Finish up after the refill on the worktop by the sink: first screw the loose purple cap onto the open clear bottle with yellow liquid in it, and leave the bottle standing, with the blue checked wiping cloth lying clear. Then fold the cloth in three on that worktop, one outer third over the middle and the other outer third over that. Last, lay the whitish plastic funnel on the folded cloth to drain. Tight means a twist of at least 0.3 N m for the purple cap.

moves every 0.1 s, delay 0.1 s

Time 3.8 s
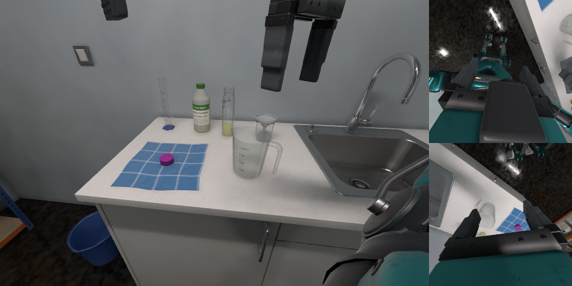C531 R528516317500600500421500439094e593489295 L469497279500600500579500561094e422477234

hold
R500497500 L500497500
R500490500e500491500 L500490500e501491500
R500482500e500482500 L500482500e500482500
R500478500e500478500 L500478500e500478500
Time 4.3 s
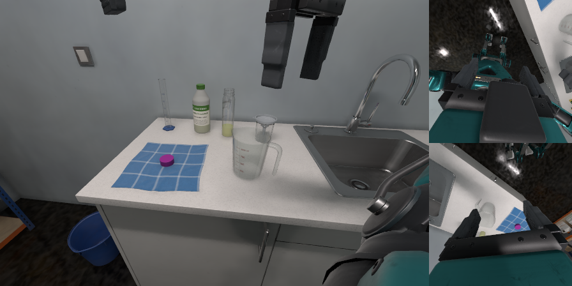C531 R528515317500600500421500439094e592490295 L469497279500600500579500561094e423478234

R500479500e500479500 L500479500e500479500
R500483500e501481501 L500483500e498480500
R500491500e501489501 L500491500e498488500
hold
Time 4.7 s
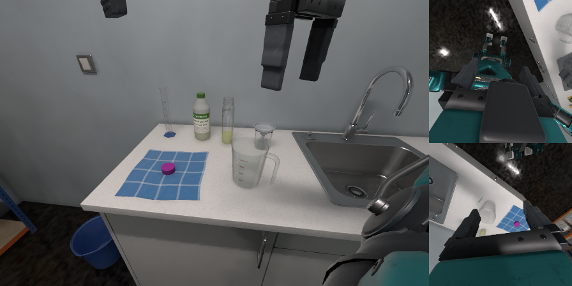C531 R528516317500600500421500439094e592490295 L469497279500600500579500561094e423478234

hold
R500499500
hold
hold
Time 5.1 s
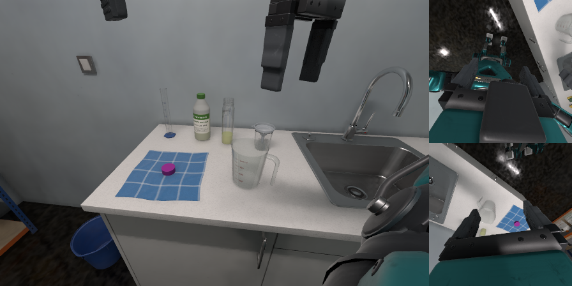C531 R528516317500600500421500439094e593489295 L469497279500600500579500561094e422477234

R500500501
R501500504500501502500
R503499509501503504500
R506498514502505506500e508508499
R508498520502507508500e510511498
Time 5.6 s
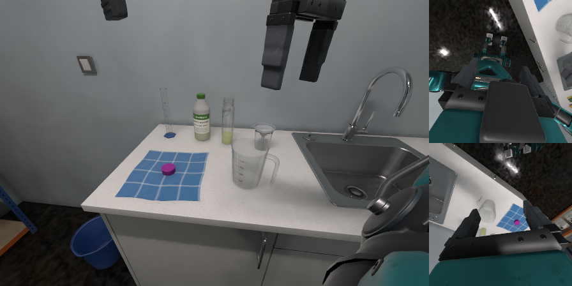C531 R529515319497600501420498441094e594491296 L469497279500600500579500561094e423477234

R510499525502509511500e511516500
R512500530502510512500e513521501
R515502535502511513500e513524503
R517505540502512514500e512527505
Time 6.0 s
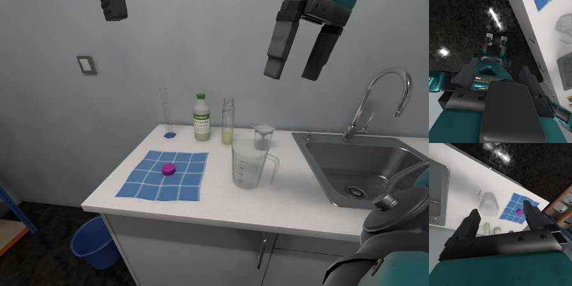C531 R533515329482598505414487451094e599498296 L469497279500600500579500561094e422477234

R518509544502513514500e511531507
R518514547501513514500e508533510
R516519549501513513500e505533511
R513524551500513512500e500536516
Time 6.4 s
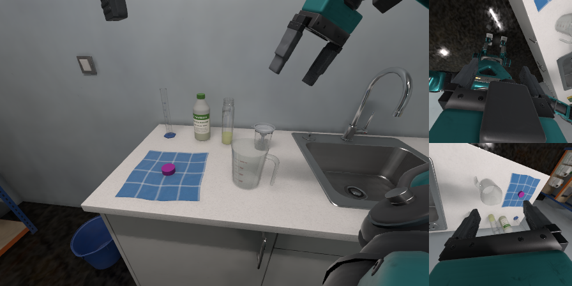C531 R541519348463592512411468467094e603511299 L469498279500600500579500561094e422477234

R509529552500512511500e495534520
R503533553500511508500e491533521
R496535551500510505500e485529524
R489536549501508503500e481526525
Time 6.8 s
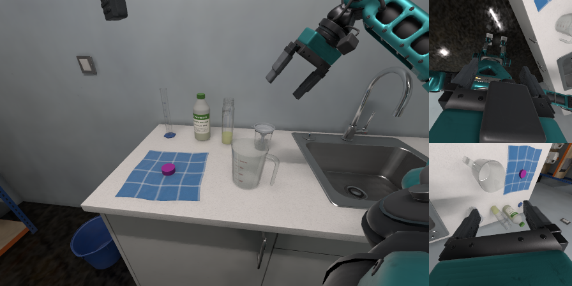C531 R545531371450585519413453483094e601526307 L469497279500600500579500561094e422477234

R482534548502506501500e477520526 Le500498500
R477531545503505498500e474513526 L500500500
R471526545504504495500e469508528
R469520540505503493500e468502525
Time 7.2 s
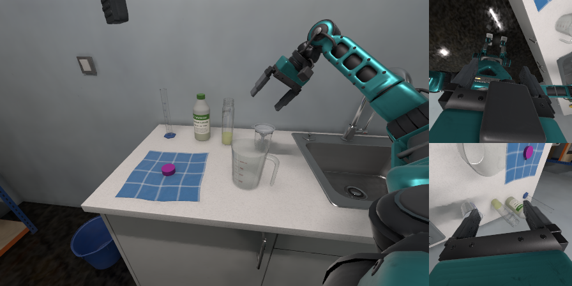C531 R538546391451583525413452491094e591536318 L469498279500600500579500561094e422477234

R470511536508502491500e469496522
R473505533510501490500e470492519
R477499531511501489500e471489516 Le499498500
R481494528511501488500e472486513
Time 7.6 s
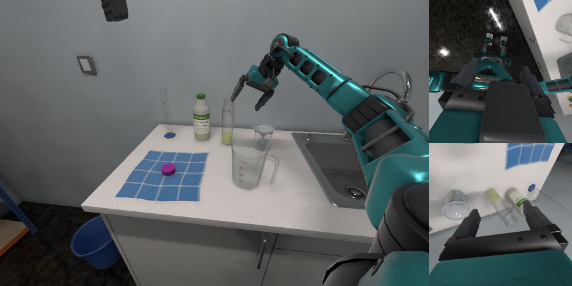C531 R526552408462586535407464489094e577535329 L469498279500600500579500561094e422477234

R484489525511501488500e475484510
R488484522511500488500e478483507
R491482519511500489500e481485505
R493482516510501491500e485487503
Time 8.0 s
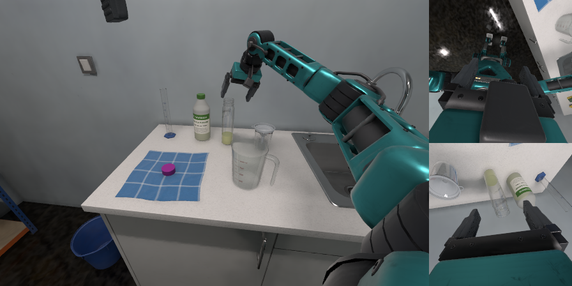C531 R519548419478585548402484485094e566528333 L469498279500600500579500561094e423477234

R495483513509501492500e488489502
R497485510507501494500e491490501
R499490506504500496500
R499494503502500498500
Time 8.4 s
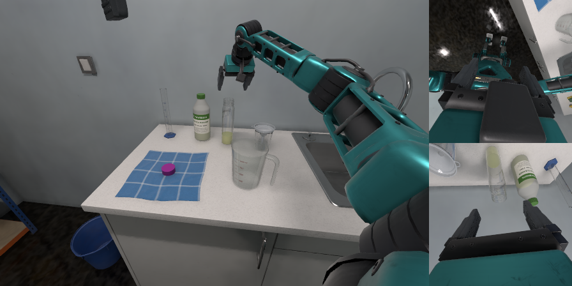C531 R516540425489580559401498485094e560523335 L469497279500600500579500561094e423477234

R500498501501500499500
hold
R500500500
hold
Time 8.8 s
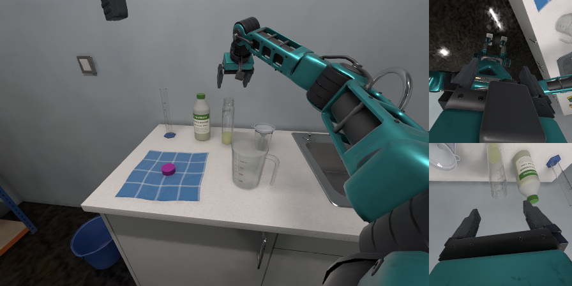C531 R516539425491579561401500485094e559522335 L469497279500600500579500561094e423477234

R500503502500500500476
R499513507
R498523512
R498530516
R498531517
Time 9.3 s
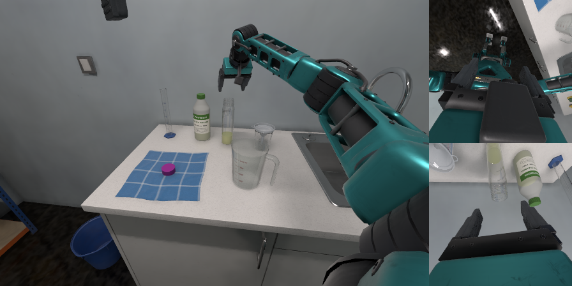C531 R516544428491579561401500485080e557524335 L469497279500600500579500561094e423477234

R498526515
R497520513
R498517512
R498514511
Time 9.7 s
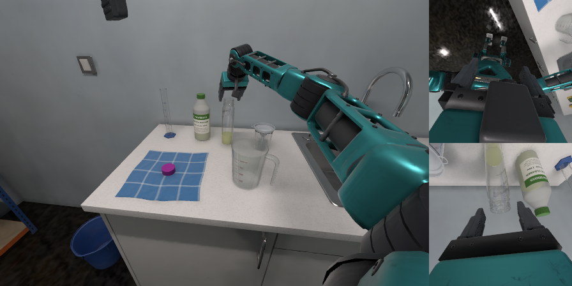C531 R515556435491579561401500485070e551527337 L469497279500600500579500561094e423477234

R499508506
R500502502
hold
R500500500501501500460
